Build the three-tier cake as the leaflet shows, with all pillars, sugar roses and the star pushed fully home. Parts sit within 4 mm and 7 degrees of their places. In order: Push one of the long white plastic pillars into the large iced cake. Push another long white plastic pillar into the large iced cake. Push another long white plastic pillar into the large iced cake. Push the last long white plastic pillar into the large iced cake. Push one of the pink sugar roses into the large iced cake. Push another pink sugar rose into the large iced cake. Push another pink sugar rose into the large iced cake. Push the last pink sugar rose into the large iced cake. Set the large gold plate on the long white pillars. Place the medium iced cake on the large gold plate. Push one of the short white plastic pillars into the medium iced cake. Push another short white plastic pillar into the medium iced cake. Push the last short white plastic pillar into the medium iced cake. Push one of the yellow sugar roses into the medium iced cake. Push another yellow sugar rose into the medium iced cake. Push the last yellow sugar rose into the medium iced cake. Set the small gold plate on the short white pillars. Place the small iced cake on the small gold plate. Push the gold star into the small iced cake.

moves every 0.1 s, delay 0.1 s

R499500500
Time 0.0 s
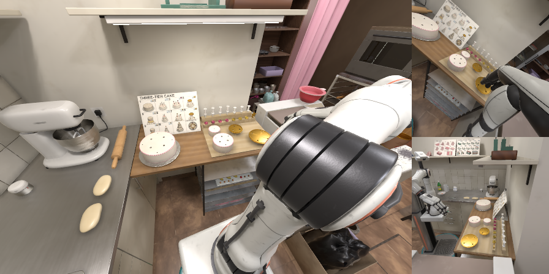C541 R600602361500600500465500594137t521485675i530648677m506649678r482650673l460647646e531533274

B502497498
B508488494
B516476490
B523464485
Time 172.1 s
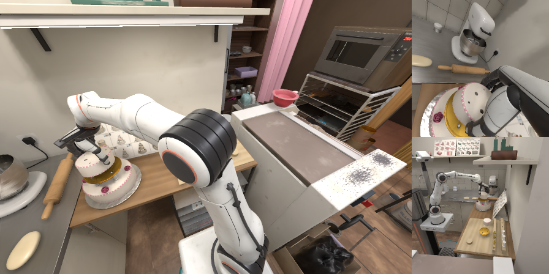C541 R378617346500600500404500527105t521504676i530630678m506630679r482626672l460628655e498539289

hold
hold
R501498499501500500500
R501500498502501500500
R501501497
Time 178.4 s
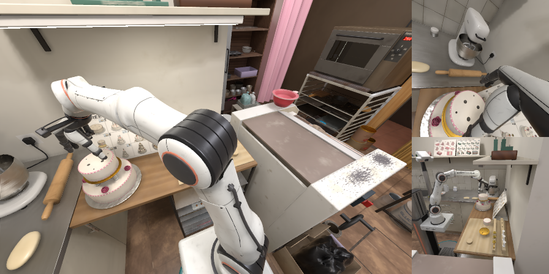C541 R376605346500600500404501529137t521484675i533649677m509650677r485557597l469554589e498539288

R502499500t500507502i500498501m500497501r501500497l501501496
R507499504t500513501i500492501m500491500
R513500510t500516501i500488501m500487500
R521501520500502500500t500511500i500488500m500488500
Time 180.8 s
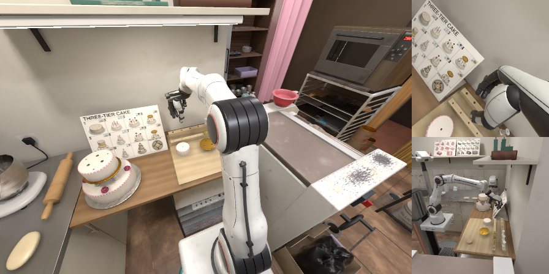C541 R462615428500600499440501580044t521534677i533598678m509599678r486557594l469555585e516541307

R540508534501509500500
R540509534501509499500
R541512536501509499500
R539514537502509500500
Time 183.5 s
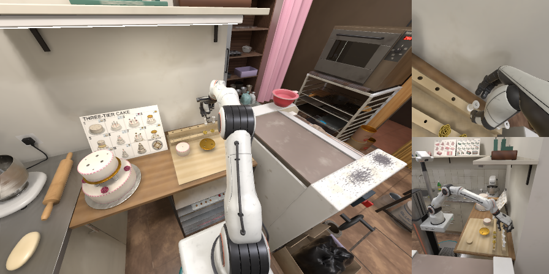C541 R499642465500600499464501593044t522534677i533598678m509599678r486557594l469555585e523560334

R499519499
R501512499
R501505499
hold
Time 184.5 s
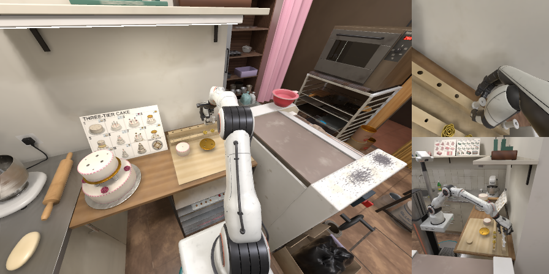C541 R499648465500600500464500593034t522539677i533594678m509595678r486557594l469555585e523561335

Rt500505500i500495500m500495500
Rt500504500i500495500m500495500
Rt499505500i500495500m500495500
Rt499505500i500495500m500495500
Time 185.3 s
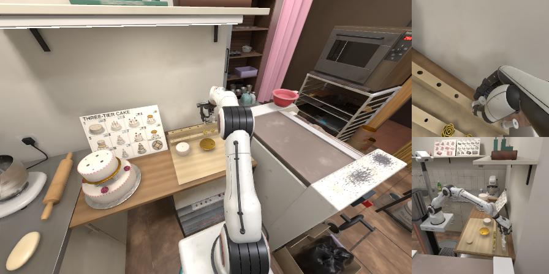C541 R499648465500600500464500593011t521550677i533581678m509582678r486557594l469555585e523561335

R500499499i500494499m500495500
Rt500504499i500499499m500500499
Rt501509498i500499499m500500499r500500498l501500498
Rt501513497i499498499m499498498r500500496l501501496
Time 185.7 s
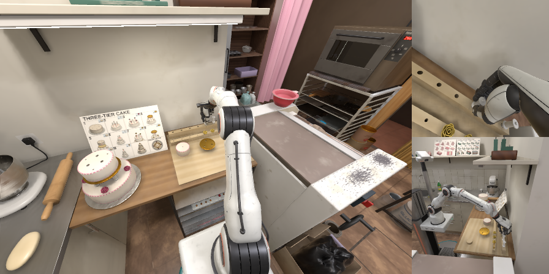C541 R499648465500600500464500593008t521549677i534577678m509579678r486557594l469555585e523561335

Rt501510498i499496499r500500496
Rr500500496l501501496
R500495499m500496499r500500496l501501496
R500489499r500500496
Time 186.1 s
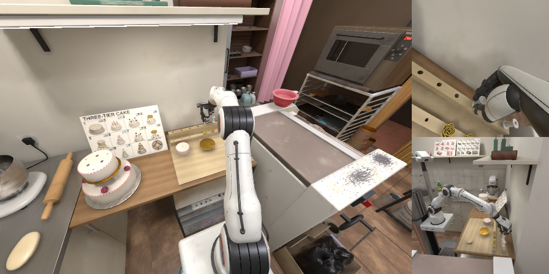C541 R499648465500600500464501593006t521551677i534577678m508579677r486557589l470557580e523561335

R500477499r499501496l500501497
R501466498r499501496l500501497
R498461494
R492460488i499495498r500501496l500501497
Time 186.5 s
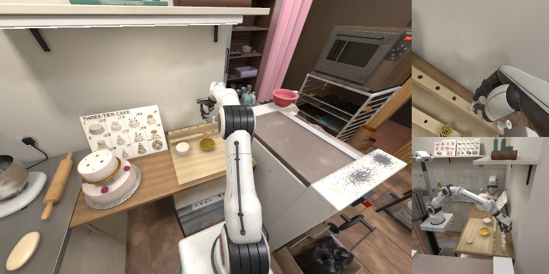C541 R500637464500600500464500593006t521552677i534577678m509579678r486558584l470558575e523558332

R482463480500498500500
R472468472500496500500
R466473467499495500500r499502498l500501499
R463477466499494499500
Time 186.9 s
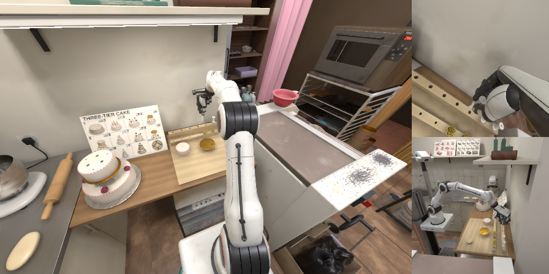C541 R490622455500600501461499592005t521552677i534577678m509579678r486559581l469559573e520550322

R463479466499494500500
R465481466499494500500
R465481465499494500500
R462481463499494500500
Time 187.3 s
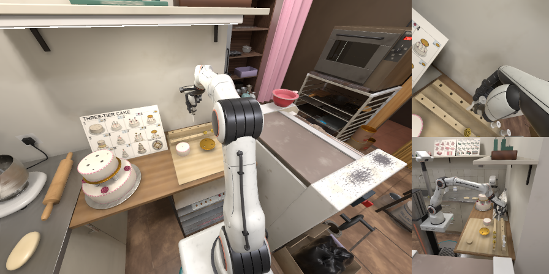C541 R475613440501600501453500588005t521552677i534577678m509579678r485560579l469560572e517543311

R461482461499494501500
R463485461499494501500
R464487461499494500500
R464488461499495500500
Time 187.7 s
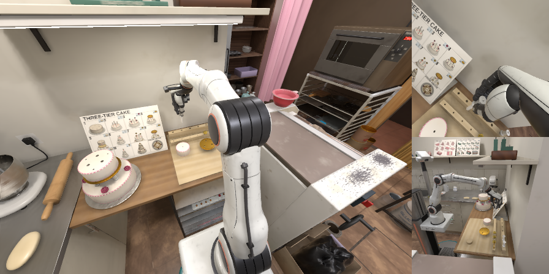C541 R458606424501600501445499584005t521552677i534577678m509579678r485560579l469560572e515538300

R463488460499495500500
R461488459499494500500
R461488460499494501500
R461490461499494501500
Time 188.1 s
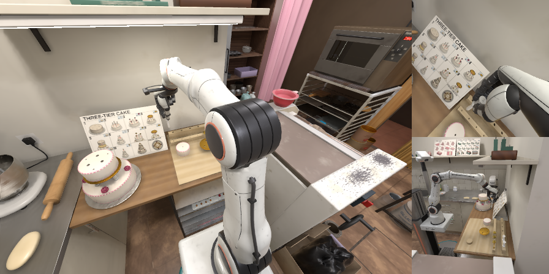C541 R441601406501600501439500579005t521552677i534577678m509579678r485560579l469560572e515536291

R463490464499494500500
R464490464499494500500
R463488462499494501500
R463489461499494501500
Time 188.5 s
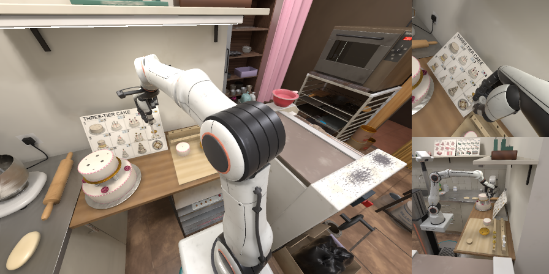C541 R424597390501600501432500574005t521552677i534577678m509579678r485560579l469560572e513535287

R462490461499494501500
R462491461499495501500
R462491461499495501500
R462492461500494501500
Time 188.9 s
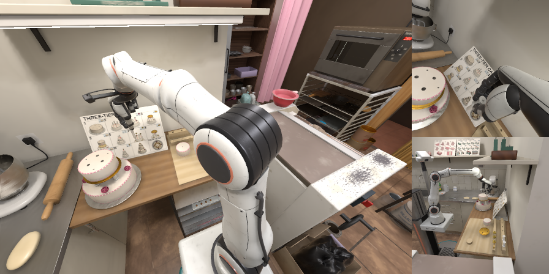C541 R407593373501600500427501568005t521552677i534577678m509579678r485560579l469560572e510535285

R462493461500494501500
R463495461499494500500
R464496464499494501500
R464496466499495501500
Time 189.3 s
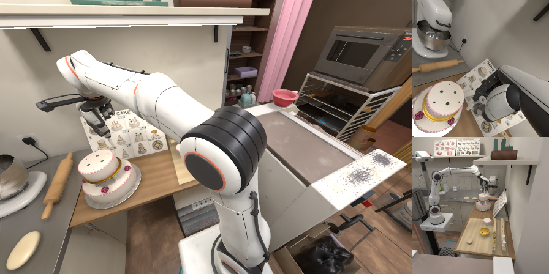C541 R390591356501600500421501561005t521552677i534577678m509579678r485560579l469560572e505536284

R468498469500496501500
R473501473500497501500
R480504478499498501500
R486508485499499501500
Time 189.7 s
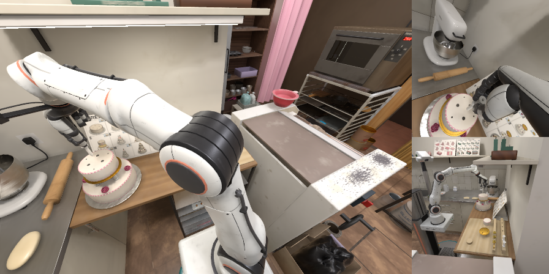C541 R376591343501600501418501557005t521552677i534577678m509579678r485560579l469560572e498538284

R493510492
R498509497
R500505499
R501502500
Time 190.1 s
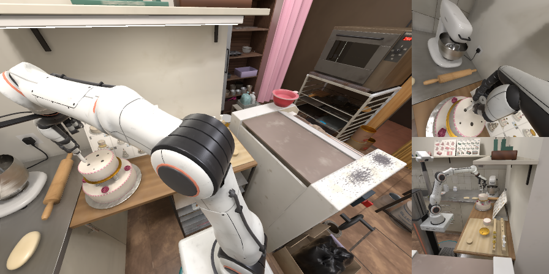C541 R373595340501600500417501556005t521552677i534577678m509579678r485560579l469560572e497539284

R502500500
hold
hold
hold
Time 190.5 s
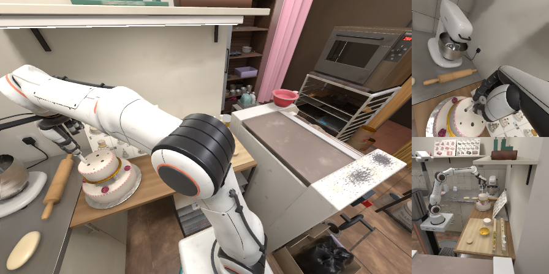C541 R373596341501600500417500556005t521552677i534577678m509579678r485560579l469560572e497539284

hold
R502499500
hold
R502499500
R502499500
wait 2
R503502498502500501500
R504505497503500502500
R504507497503500502500
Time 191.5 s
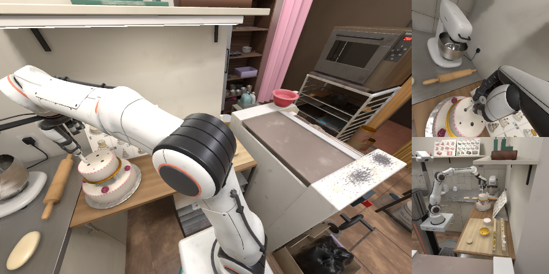C541 R373597340500600502417499556005t521552677i534577678m509579678r485560579l469560572e499538283

R503509498502500502500
R502511499
R501513500
R501518501
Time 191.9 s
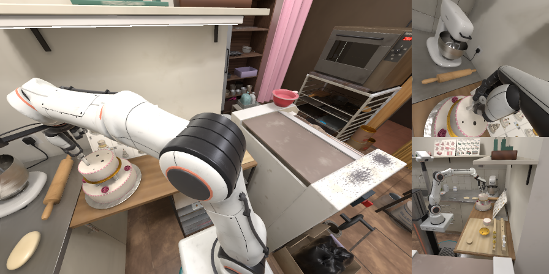C541 R374601340498600504417496556005t521552677i534577678m509579678r485560579l469560572e501537282

R501522500
R501521500
R500517500
R501511501
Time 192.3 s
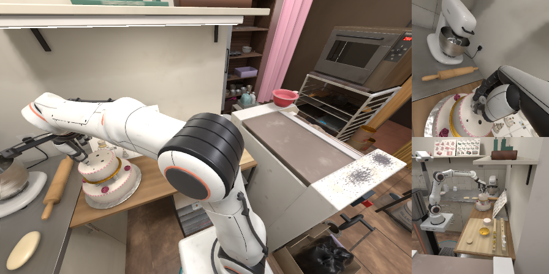C541 R373611340498600504417496556005t521552677i534577678m509579678r485560579l469560572e500538282

R502507501
hold
R502500500t501507498i499497499m500497498r500501500
Rt501505498l501499500
